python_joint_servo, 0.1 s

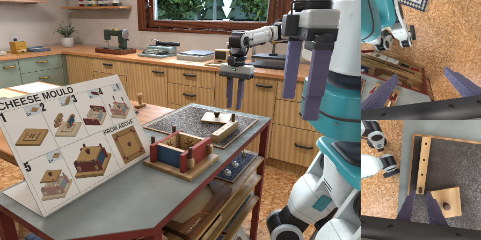R joints 68 82 -76 133 -98 86 -9, 315 -328 112, 0 0 -100, 86 -50 0, 29. L joints 113 72 -77 137 -58 108 -110, 262 271 305, 0 0 -100, 0 100 0, 128. Torso joints 339. Base. Camera 446 824 462, 7 -94 -34, -100 -8 0
right.servo_j([1.182, 1.432, -1.330, 2.313, -1.708, 1.499, -0.166])
right.gripper.move(0.029)
left.servo_j([1.976, 1.265, -1.338, 2.390, -1.014, 1.883, -1.912])
left.gripper.move(0.128)
torso.move(0.339)
base.move(0.000, 0.000, 0.000)

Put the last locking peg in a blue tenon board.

right.servo_j([1.174, 1.428, -1.336, 2.308, -1.718, 1.492, -0.163])
